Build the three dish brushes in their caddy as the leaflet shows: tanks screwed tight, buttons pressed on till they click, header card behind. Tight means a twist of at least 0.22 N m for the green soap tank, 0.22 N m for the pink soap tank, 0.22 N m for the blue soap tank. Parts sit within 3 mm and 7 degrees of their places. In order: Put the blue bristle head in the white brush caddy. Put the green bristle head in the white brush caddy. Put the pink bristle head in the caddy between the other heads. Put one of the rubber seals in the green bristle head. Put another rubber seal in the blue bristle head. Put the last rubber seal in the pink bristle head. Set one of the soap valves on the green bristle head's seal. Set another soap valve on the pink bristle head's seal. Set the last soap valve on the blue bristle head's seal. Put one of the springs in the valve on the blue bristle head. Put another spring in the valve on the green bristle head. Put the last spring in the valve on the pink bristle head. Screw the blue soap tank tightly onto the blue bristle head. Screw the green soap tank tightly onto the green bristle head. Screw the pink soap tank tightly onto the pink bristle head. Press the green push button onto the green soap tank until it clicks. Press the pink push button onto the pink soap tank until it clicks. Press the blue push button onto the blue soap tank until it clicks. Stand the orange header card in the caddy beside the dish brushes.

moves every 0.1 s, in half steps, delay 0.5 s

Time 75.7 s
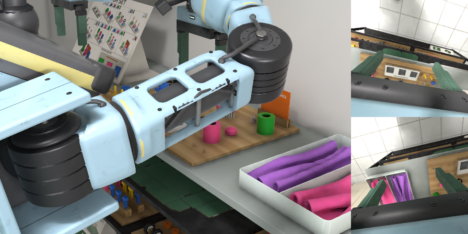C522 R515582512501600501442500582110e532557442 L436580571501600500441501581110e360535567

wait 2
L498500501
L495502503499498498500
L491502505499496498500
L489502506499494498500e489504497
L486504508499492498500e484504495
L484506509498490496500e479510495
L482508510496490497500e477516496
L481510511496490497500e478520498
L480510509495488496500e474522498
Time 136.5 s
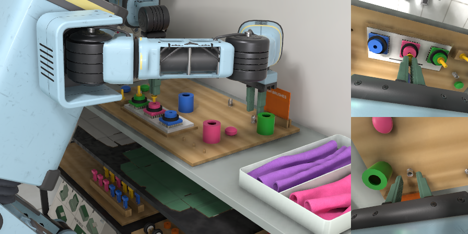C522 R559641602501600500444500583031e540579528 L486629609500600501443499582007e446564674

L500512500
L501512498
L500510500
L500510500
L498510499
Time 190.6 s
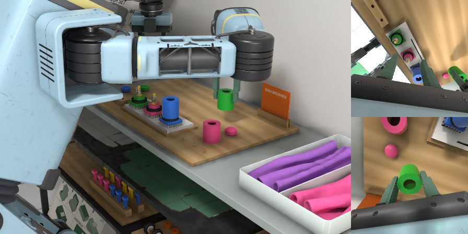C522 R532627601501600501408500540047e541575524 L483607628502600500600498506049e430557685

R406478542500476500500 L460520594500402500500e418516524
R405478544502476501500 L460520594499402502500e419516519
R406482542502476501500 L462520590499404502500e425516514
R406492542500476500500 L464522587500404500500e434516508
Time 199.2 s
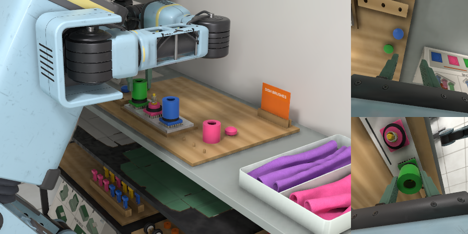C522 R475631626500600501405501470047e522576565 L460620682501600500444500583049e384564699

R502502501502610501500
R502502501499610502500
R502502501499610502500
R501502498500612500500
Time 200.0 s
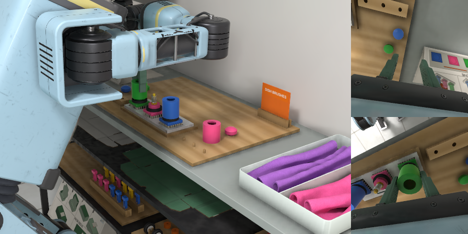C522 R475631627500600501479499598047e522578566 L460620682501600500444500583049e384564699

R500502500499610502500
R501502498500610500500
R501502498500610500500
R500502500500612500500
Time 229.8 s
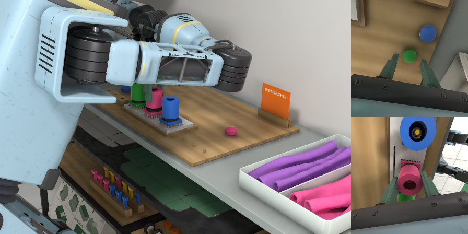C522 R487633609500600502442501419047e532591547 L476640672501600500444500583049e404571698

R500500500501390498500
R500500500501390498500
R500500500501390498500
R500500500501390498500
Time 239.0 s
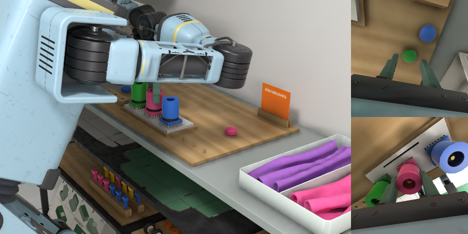C522 R486634609500600502523502403047e533589547 L476640672501600500444500583049e404571698

L498520499
R500500500500504500515 L500512500500500500481
R500500500500504500514
L500502500
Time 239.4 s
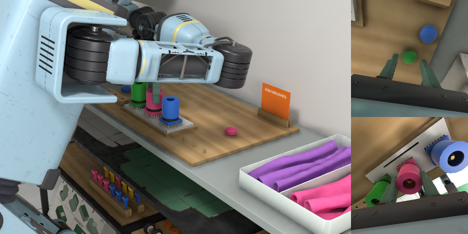C522 R486634609500600502523502403047e533589547 L476643672501600500444500583049e404572698

hold
hold
hold
hold
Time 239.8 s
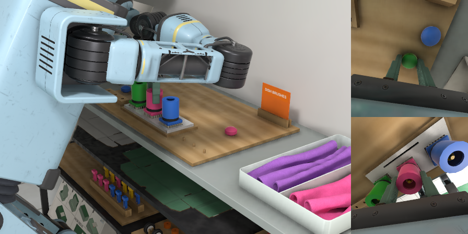C522 R486634609500600502522502402055e533589547 L476646672500600500444500583032e405574697

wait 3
R500498500 L500500500
R500482500 L501490496
R502462501500494500489e505470503 L500478493
R502440501500470500500 L501472491
R503420499500442500500e505434503 L501472488e501482498
R508414496500418500500e505424496 L499468477e504478498
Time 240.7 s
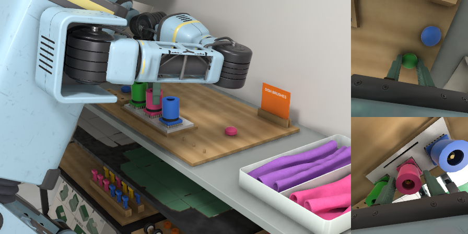C522 R486634609500600502521502402061e533589547 L476646672500600500444500583032e405574697

R518418491500404500500e508420481 L499464466
R538444480500404500500e514444461 L498466460
R559470470501406498500e519478448 L501464460
R568500464500404500500 L500462444
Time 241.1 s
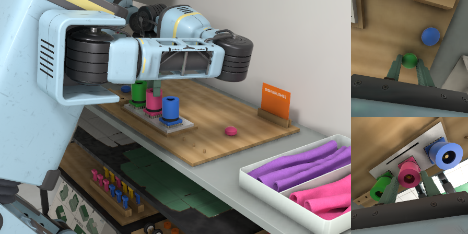C522 R487624609500600502536502407050e533579548 L476642670500600500444500583032e405571697

R570520466498404499500 L498454426500500500500
R567532466501406498500 L497452413
R564536467501406498500 L497456408
R564538467501406498500 L497464408e555470473
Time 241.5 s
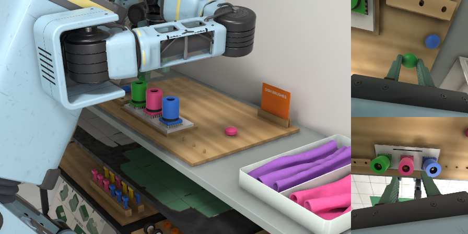C522 R493609606499600502587501451050e536568540 L475635663500600500444500583032e407567697

R566540468499408497500 L497474408e558472469
R565542469499408497500 L500484420e551478472
R562542470500408500500 L497504447
R562542470500408500500 L499516473
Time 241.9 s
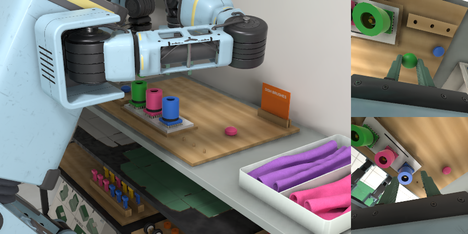C522 R508613598500600501598500520050e540574528 L475625646501600501444500583032e416562693

R562546470501408498500 L498516489
R560544469501406498500e498510460 L499506497
R554546471499404497500e498508464
R545546477499404497500e497512476
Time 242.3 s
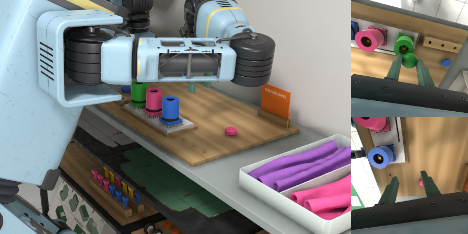C522 R522622591500600501562499579050e541579516 L474620628500600501444499583032e426557687

R529544486500420500500e497514483
R512536494500442500500
R503520499500466500500
R500508500
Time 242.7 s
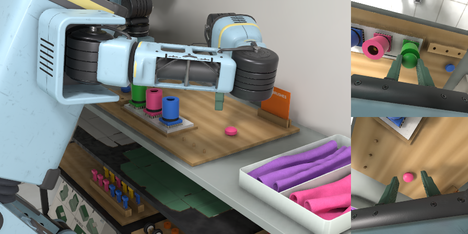C522 R535632584501600501496499600050e541583506 L474623626500600501444500583032e428559687

hold
hold
hold
L500504500
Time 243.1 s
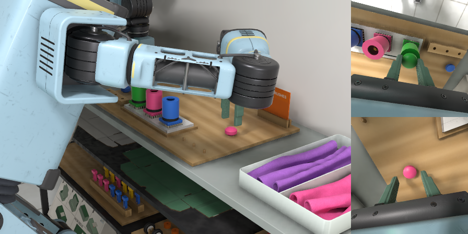C522 R541640582501600501446500584050e540585504 L474623626500600501444500583032e428559687

L501508503
L501510503
L500512500
L500512500
L500510500
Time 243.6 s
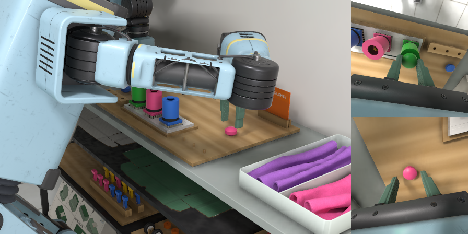C522 R541641582500600501444500583050e540585504 L474623626500600501444500583032e428559687

L500510500
L500514500
L500500500
hold
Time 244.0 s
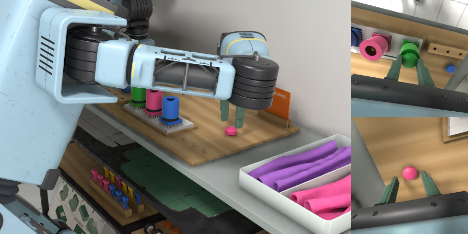C522 R541641582501600501444500583050e540585504 L474625626500600501444500583032e428560687

hold
hold
hold
hold
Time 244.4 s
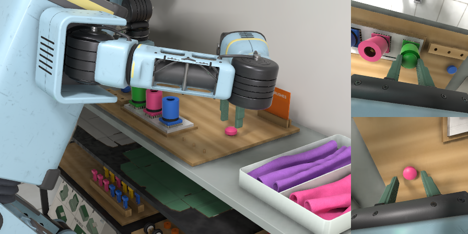C522 R540641582501600501444500583050e540585504 L474626626501600500444500583032e428561687

L500496500
L500494500
L500494500
hold
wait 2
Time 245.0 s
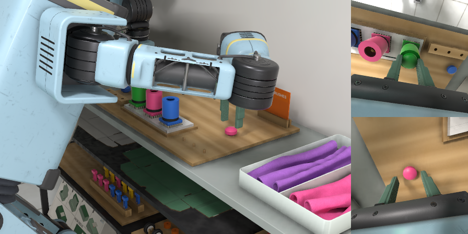C522 R541641582500600501444500583050e540585504 L474626626500600500444500583032e428561687

R500510500
R499520502
R499526502
R499524502501500498491
R500518500 L500502500
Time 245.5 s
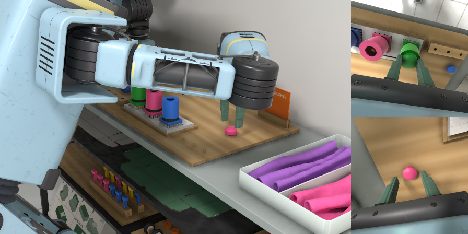C522 R541641582501600501444500583050e540585504 L474625626500600501444500583032e428560687

R500510500 L500506500
hold
hold
R500500500500500500484 L500500500500500500515
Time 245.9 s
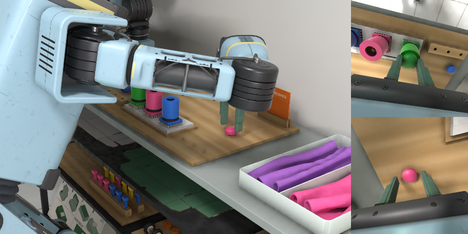C522 R540645582501600501444500583050e540588505 L474625626500600501444500583032e428560687

hold
hold
hold
R500498500 L500496500
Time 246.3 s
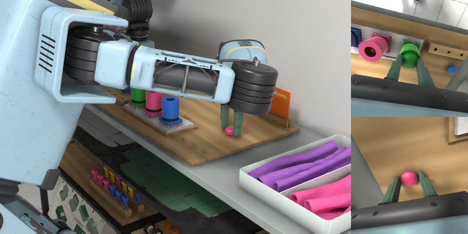C522 R540647582501600501444500583041e540588504 L474626626500600501444500583032e428561687

R496480502 L499478502
R489458505 L497460508
R470442516 L489452534
R449434525 L480458561
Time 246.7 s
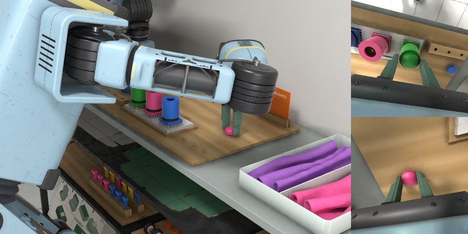C522 R540647582501600501444500583032e540588504 L474626626500600501444500583047e428561687

R433440534 L472486583
R425448538 L469512591e416514534
R420458539 L469532591e416520530
R418462541e497480568 L470542586
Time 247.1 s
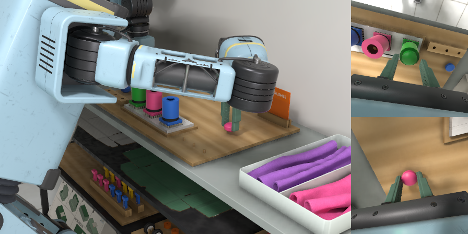C522 R539641583501600501444499583032e541585506 L473620628500600501444500583047e424557689

R416468541e494480569 L472550580
R414470543 L474556577
R414478543 L476562566
R414482543499500502500 L481562552
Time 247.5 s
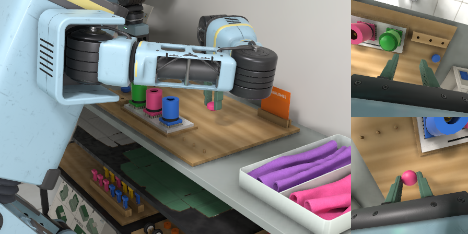C522 R524628591501600501444500583032e541581517 L468618646501600500444500583047e406560696

R417490540 L489552534
R429500536 L495538514
R453514523 L499520502
R476522510 L500506500
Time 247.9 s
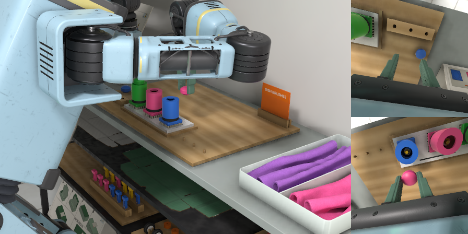C522 R505622600501600501444500583032e539577533 L462630663500600500444500583047e392567699

R492516504
hold
hold
hold
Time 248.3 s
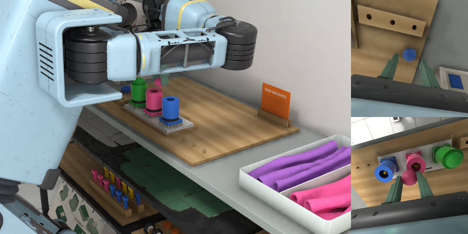C522 R488620608501600500444500583032e534577548 L460640669500600500444500583047e390572699

R500502500
R501506498
R501510498
R500510500
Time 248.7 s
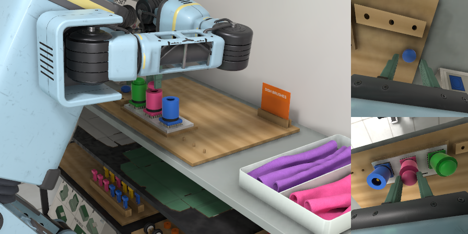C522 R486623609501600501444500583032e533578549 L460640669501600500444500583047e390572699

R500510500
R500510500
R500510500
R500510500
R500514500
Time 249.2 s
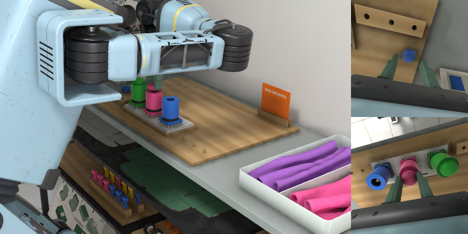C522 R486625609501600501444500583032e533579548 L460640669501600500444500583047e390572699

R500500500
hold
hold
hold
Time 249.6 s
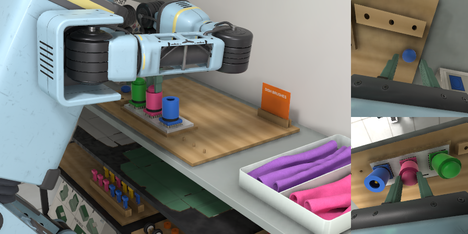C522 R486626609501600501444500583032e533580548 L460640669501600500444500583047e390572699

hold
hold
R500496500
R500494500
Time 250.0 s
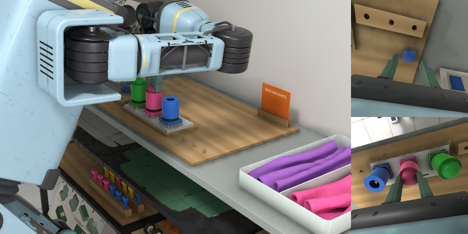C522 R487626609501600501444500583032e533580548 L460640669501600500444500583047e390572699

R500494500
hold
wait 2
L500510500
L501520498
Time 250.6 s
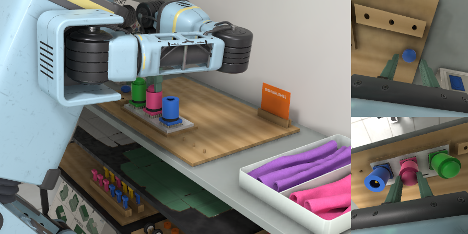C522 R487625609501600501444500583032e533580548 L460640669501600500444500583047e390572699

L501526498
L500526500500500500494
R500504500 L498520499
R500506500500500500515 L500512500500500500478
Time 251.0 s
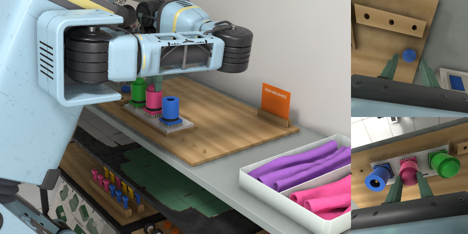C522 R487625609501600501444500583032e533580548 L460641669501600500444500583047e390572699

R500506500
hold
hold
hold
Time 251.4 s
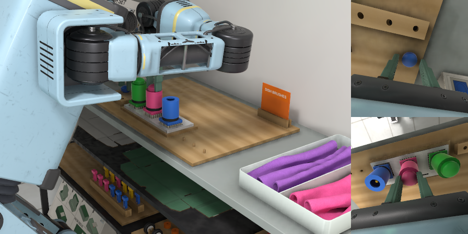C522 R487626609501600501444500583032e533580548 L460646669501600500444500583041e391574699

L500502500500500500504
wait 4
R500496500 L500500500
R502476501500504500500 L501486498
R509456501500512500474 L502470497
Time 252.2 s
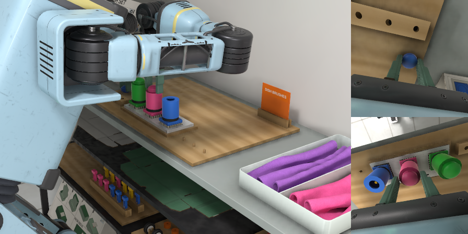C522 R487626609501600501444500583047e533580548 L460646669500600500444500583032e391574699

R536444498500534500500 L504458491
R567444495500554500500 L509452484
R590456496500562500500 L513444477e516474499
R599472498500562500500e516468453 L517440468500500500500e524468500
R602480497500564500500e514460451 L526440448e545466495
R602484497500564500500e510472461 L536442430e566466489
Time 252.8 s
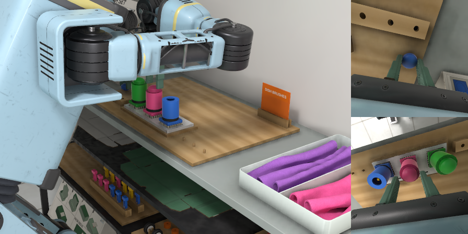C522 R488620609501600501450500587036e534576547 L460642668501600500444500583032e391573699

R603492495500564500500e508490467 L542450417e580468480
R605496495500562500500 L544458411e586468474
R604498497500562500500 L546468408e591472466
R604502497501564498500 L546476405
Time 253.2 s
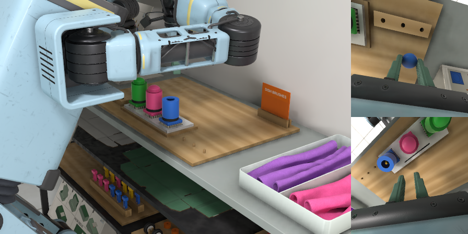C522 R508611608501600501495499600021e538569537 L463630662501600500444500583032e397566698

R604506497501564498500 L547484404
R603510495500560500500 L547490404
R602514497500542500500 L549492405e586488438
R600518499499524497500 L549496405e580484433
